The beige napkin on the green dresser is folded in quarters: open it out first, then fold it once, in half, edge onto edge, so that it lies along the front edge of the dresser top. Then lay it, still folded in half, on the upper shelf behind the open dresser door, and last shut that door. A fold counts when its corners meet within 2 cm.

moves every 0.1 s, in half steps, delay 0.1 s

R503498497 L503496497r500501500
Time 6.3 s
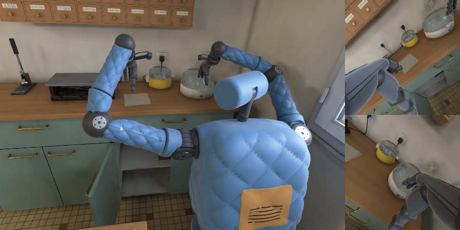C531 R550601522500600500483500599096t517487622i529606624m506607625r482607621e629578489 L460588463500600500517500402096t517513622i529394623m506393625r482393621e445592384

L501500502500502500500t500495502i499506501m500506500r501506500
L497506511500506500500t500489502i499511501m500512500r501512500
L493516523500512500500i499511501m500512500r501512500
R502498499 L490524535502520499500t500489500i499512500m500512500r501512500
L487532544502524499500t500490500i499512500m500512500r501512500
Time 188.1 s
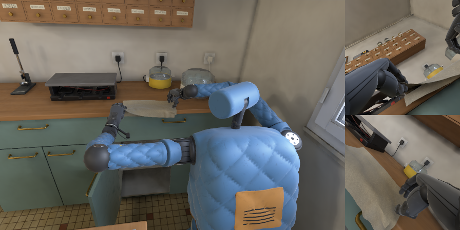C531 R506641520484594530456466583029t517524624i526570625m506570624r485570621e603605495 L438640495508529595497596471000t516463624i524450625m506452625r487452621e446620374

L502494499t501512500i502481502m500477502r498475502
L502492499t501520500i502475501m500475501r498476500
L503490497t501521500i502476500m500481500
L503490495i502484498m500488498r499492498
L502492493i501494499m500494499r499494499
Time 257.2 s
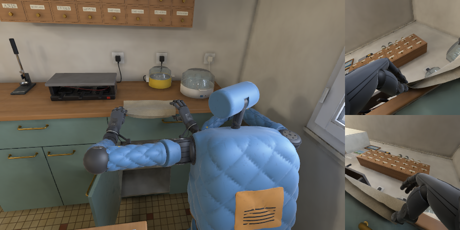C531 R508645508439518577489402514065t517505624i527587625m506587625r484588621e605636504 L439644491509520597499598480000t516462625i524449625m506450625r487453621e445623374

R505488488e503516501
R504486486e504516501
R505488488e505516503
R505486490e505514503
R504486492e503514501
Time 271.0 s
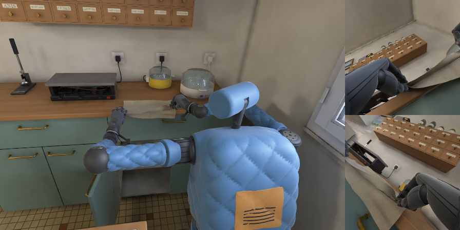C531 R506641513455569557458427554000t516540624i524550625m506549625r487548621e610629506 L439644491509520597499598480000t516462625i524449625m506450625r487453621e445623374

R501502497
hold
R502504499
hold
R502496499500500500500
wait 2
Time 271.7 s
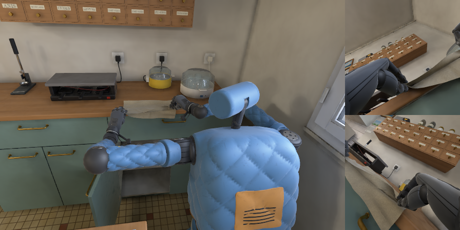C531 R506642513455569557458427554000t516540624i524550625m506549625r487548621e610629506 L439644491509520597499598480000t516462625i524449625m506450625r487453621e445623375

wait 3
R501500497
R502500499
R501500504
R500500508
R498500513
R497500518
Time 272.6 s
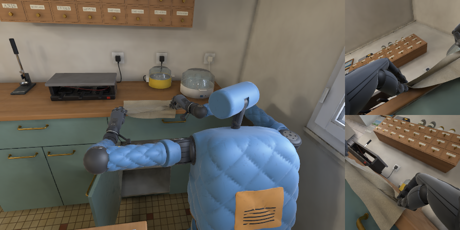C531 R506642514455569557458427554000t516540624i524550625m506549625r487548621e610629506 L439644491509520597499598480000t516462625i524449625m506450625r487453621e445623374

R497500518
R497500518
R497500516
R498500515
R499500511
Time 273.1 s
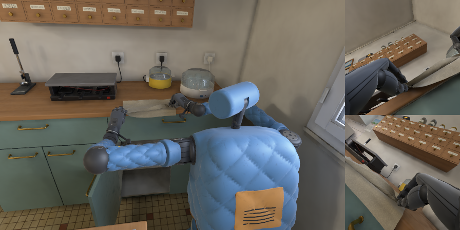C531 R505642519455569557458427554000t516540624i524550625m506549625r487548621e610630506 L439644491509520597499598480000t516462625i524449625m506450625r487453621e445623375

R500500506
hold
hold
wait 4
R500490500503500501500
R498478501503498503500e499488498
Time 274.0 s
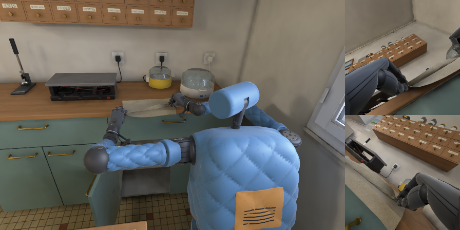C531 R504642520455569557458427554000t516540624i524550625m506549625r487548621e611631507 L439644491509520597499598480000t516462625i524449625m506450625r487453621e445623374

R495460504506496505500e503472497
R494446508508496504500e502456493
R486438517506494505500e501456491
R478434524504492505500e500466492
R474434529504490505500e496456487
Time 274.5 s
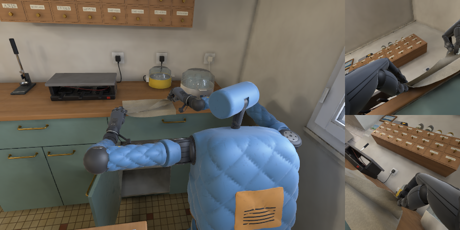C531 R502631523451564559458423549000t516540624i524550625m506549625r487548621e611622505 L439644491509520597499598480000t516462625i524449625m506450625r487453621e445623374

R471436528503490503500e495458485
R469438520503490503500e484472484
R470448511503492503500e477488486
R489466493503496503500e489492493
R510486472506498505500
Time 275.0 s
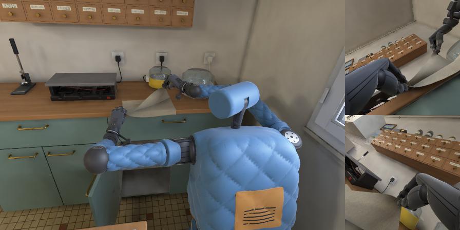C531 R493615529445561556457421544000t516540624i524550625m506549625r487548621e608613501 L439644491509520598499598480000t516462625i524449625m506450625r487453621e445623374

R529502458509502508500
R536514449507506510500
R538526448510506512500e512518511
R537534451512506511500e505520509
R533540452514508510500e497534509
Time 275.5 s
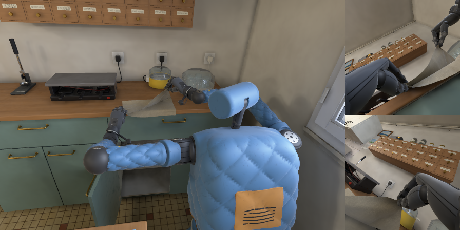C531 R499617519442553562464415539000t516540624i524550625m506549625r487548621e612614503 L439644491509520597499598480000t516462625i524449625m506450625r487453621e445623374

R531544457514508512500e488548510
R526546463515506514500e486554509
R521550468514506512500e487572511
R519550473514506512500e485580507
R516548478514506512500e489578504
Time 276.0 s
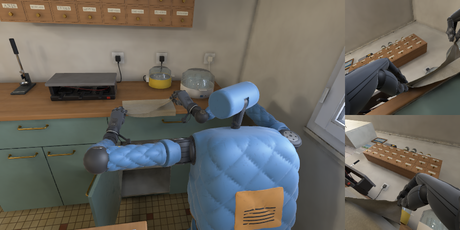C531 R506628509440537571476407529000t516540624i524550625m506549625r487548621e610627506 L439644491509520597499598480000t516462625i524449625m506450625r487453621e445623374

R514540483514504510500e492572500
R508536487511502509500e496566499
R506526492508502506500e497552499
R505516494506502505500e499538498
hold
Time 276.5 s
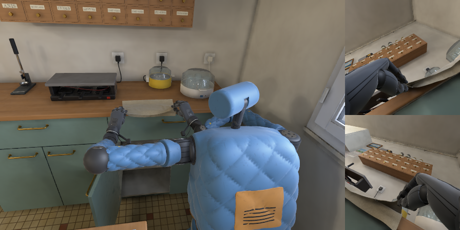C531 R509639505440524576485403519000t516540624i524550625m506549625r487548621e608644506 L439644492509520597499598480000t516462625i524449625m506450625r487453621e445623374

hold
hold
hold
R504498499
hold
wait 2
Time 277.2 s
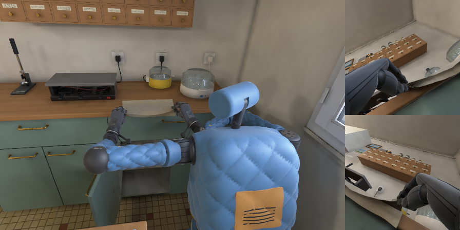C531 R509640505440523577486403518000t516540624i524550625m506549625r487548621e608647506 L439644491509520597499598480000t516462625i524449625m506450625r487453621e445623374

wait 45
Re502512499
R505498496
R509500495e506522500
R509498495e508528500
R507498496e506526498
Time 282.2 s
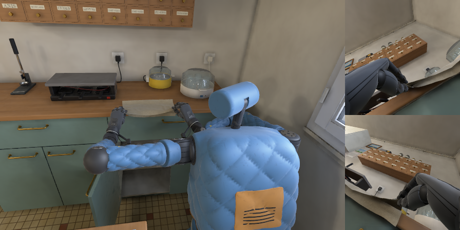C531 R510641504440523577486403518000t516540624i524550625m506549625r487548621e608649506 L439644491509520597499598480000t516462625i524449625m506450625r487453621e445623374

R506498494e506520498
R505498496e504514499
hold
hold
hold
hold
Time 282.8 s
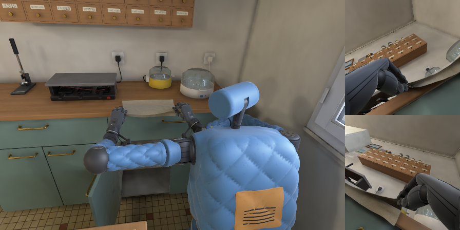C531 R511641504440523577486403518000t516540624i524550625m506549625r487548621e609654505 L439644491509520597499598480000t516462625i524449625m506450625r487453621e445623374

R501494497t503517494i499490497m500496498r500502500
Rt502502498i500505501m500509500r499509501e501516497
R504492499t501480500i502524502m500527501r498526502e503524497
R504492499t501471499i503533500m500532501r497533500e503520497
R506490498t501470499i503530498m500522499
R508490500t500483499m500514498r499513498
